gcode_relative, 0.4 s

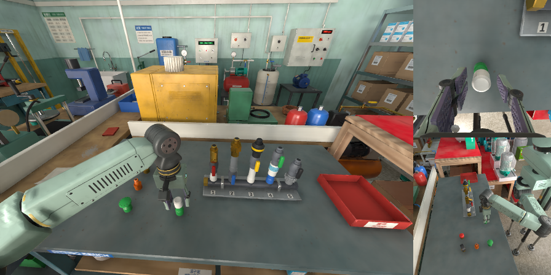R 553 103 68, 0 -5 -100, -4 -100 5, 50. Base. Camera 245 2 519, 84 1 -54, 2 -100 0

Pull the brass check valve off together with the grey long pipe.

G91 G1 X0.1 Y0.0 Z5.9 A0.0 B0.0 C0.0 S50.3
